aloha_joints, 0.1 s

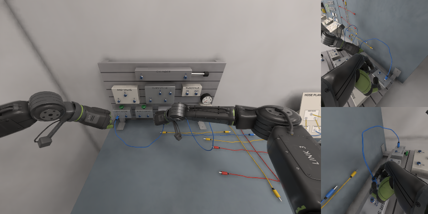R joints 89 25 -101 95 57 -46 -21, 575 -19 979, 64 -23 -74, 5 97 -25, 3, tips 17 33 106, 18 58 108, 7 45 63, -10 43 56, -22 42 51. L joints 115 74 -108 125 86 -53 -64, 469 267 1093, 73 24 -64, 7 90 42, 13, tips 17 -27 107, 17 -67 108, 6 -43 74, -10 -41 66, -21 -39 60. Torso joints 466. Base. Head 0 37. Camera 110 2 1449, 80 0 -61, 0 -100 0
[2.004, 1.291, -1.877, 2.180, 1.495, -0.934, -1.122, 0.14, 0.017, -0.027, 0.107, 0.017, -0.067, 0.108, 0.006, -0.043, 0.074, -0.010, -0.041, 0.066, -0.021, -0.039, 0.060, 1.559, 0.443, -1.764, 1.653, 1.002, -0.797, -0.360, 0.03, 0.017, 0.033, 0.106, 0.018, 0.058, 0.108, 0.007, 0.045, 0.063, -0.010, 0.043, 0.056, -0.022, 0.042, 0.051, 0.466, 0.000, 0.000, 0.000, -0.001, 0.648]

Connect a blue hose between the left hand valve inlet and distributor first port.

[2.004, 1.291, -1.876, 2.180, 1.495, -0.934, -1.122, 0.14, 0.017, -0.027, 0.106, 0.017, -0.067, 0.108, 0.006, -0.043, 0.075, -0.010, -0.040, 0.065, -0.021, -0.039, 0.060, 1.575, 0.436, -1.770, 1.601, 1.146, -0.740, -0.540, 0.00, 0.016, 0.036, 0.104, 0.020, 0.053, 0.105, 0.007, 0.045, 0.063, -0.010, 0.043, 0.056, -0.021, 0.042, 0.051, 0.466, 0.000, 0.000, 0.000, -0.001, 0.648]
